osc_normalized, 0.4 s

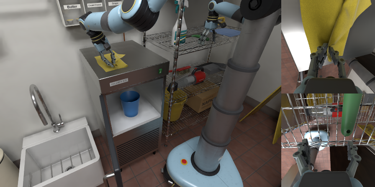R 401 -241 443, 0 0 -100, 0 -100 0, 104. L 414 454 444, -1 -34 -94, 2 -94 34, 4. Camera -338 681 788, 72 -38 -58, -48 -88 -2

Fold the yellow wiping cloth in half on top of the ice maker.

[0.000, 0.000, 0.000, 0.000, 0.000, 0.000, -1.00, -0.003, 0.003, 0.042, 0.000, 0.000, 0.000, 0.47]
